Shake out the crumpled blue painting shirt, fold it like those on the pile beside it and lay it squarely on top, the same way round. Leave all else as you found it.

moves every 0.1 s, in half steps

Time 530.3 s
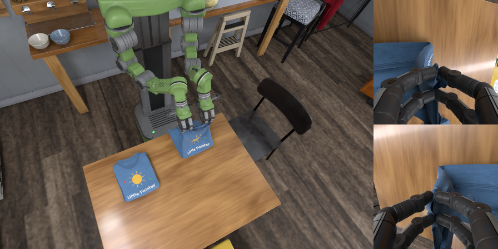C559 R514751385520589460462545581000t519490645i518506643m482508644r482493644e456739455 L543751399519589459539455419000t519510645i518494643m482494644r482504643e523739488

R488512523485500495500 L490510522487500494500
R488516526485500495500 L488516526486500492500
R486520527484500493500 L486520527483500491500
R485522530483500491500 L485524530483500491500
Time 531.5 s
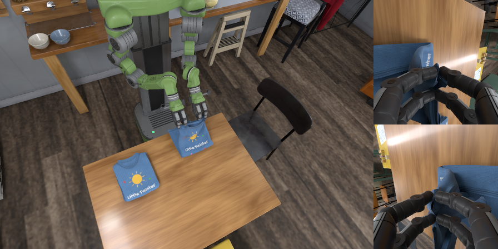C559 R509761397529574439468568566000t519490645i518506643m482508644r482493644e438756475 L538762411529573439532432434000t519510645i518495643m482494644r482504643e519756515

hold
hold
hold
hold
R497510507496500498500 L495508508496500498500
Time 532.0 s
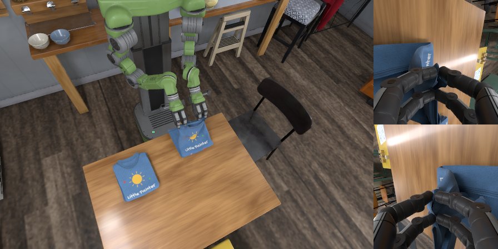C559 R508761397529574439468568566000t519490645i518506643m482508644r482493644e438756475 L537761411529573439532432434000t519510645i518495643m482494644r482504643e519756514

R493520516492500495500 L493520516492500495500
R490528522490500494500 L492528521490500494500
R489530525488500495500 L488530523488500495500
R489534525488500495500 L488534526488500495500
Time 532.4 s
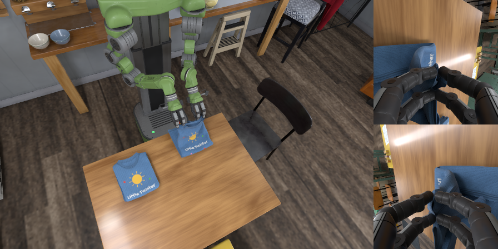C559 R507767401531568434471573562000t519490645i518506643m482508644r482492644e431760480 L536767414531568434529427438000t519510645i518495643m482494644r482504643e519760524

R489536525487500494500 L489536525487500494500
R488534523487500494500 L488534523487500494500
R488532523487500494500 L488534523487500494500
R488530523490500494500 L490530522490500494500
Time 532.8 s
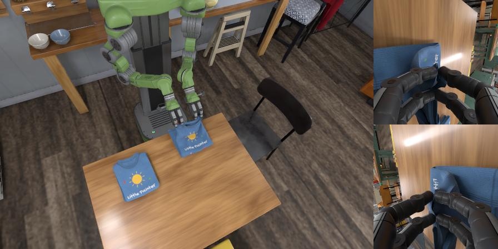C559 R505774405534561428474580555000t519490645i518506643m482508644r482492644e420762486 L533774419534560428526420446000t519510645i518495643m482494644r482504643e521762536

R489530521490500494500 L490530522490500494500
R491530520490500494500 L489530521491500496500
R491530520491500496500 L491528520491500496500
R491526520491500496500 L492526518491500496500
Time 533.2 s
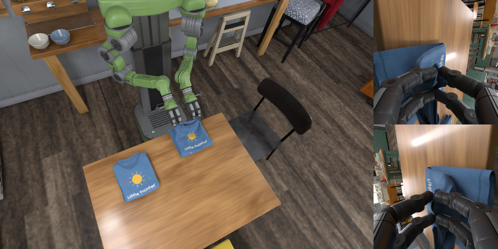C559 R502780409536554424477584549000t519490645i518506643m482508644r482492645e412763489 L531780423536554424523416451000t519510645i518495642m482494644r482504643e523762545

R491526520491500496500 L492528518491500496500
R492526518491500496500m500470481 L490526518490500494500
R494524517491500496500 L491524517491500496500
R491524517492500495500 L494524517492500495500
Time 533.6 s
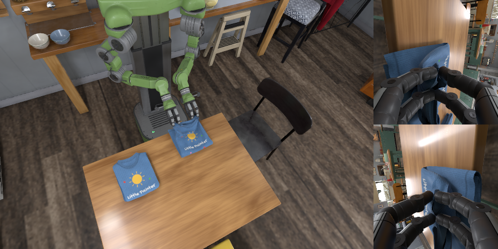C559 R501786413537548421479588543000t519490645i518506643m482507644r482492645e406763490 L530786427538548421521412457000t519510645i518495642m482494644r482504643e527762550

R490524515492500495500 L494524517492500495500
R491524517491500496500 L491524517491500496500
R493522516491500496500 L490522515491500496500
R493520516492498495500 L492520514491500496500
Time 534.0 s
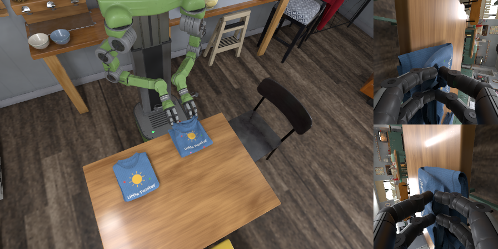C559 R499791417539542418482591538000t519490645i518506643m482507644r482492645e401763489 L528791431539541418518409463000t519510645i518495642m482494644r482504643e531762554

R494520513492500495500 L494520513493500497500
R494516510493500497500 L495516512493502497500
R496510509495500499500 L496512509
R497506507 L497506507497500499500
